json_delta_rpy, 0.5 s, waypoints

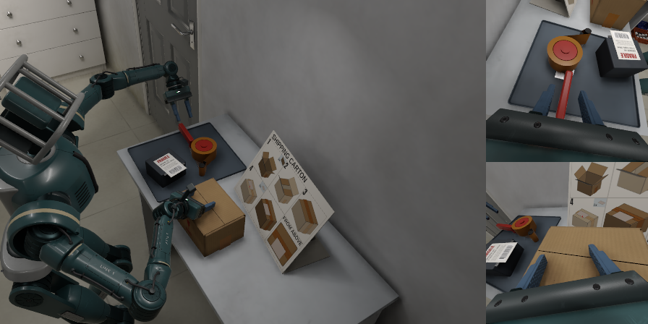R 493 15 139, 63 60 -49, 69 -72 0, 80. L 493 508 117, 20 -63 -75, -95 -31 1, 46. Base. Camera 351 -1011 1327, 19 69 -70, 98 -22 5

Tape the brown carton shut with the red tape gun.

{"right": {"position": {"x": 0.2, "y": -0.4, "z": -3.8}, "rotation": {"roll": -0.4, "pitch": 0.6, "yaw": -0.2}}, "left": {"position": {"x": 8.0, "y": -24.9, "z": -59.4}, "rotation": {"roll": -15.5, "pitch": -5.2, "yaw": -0.4}}}
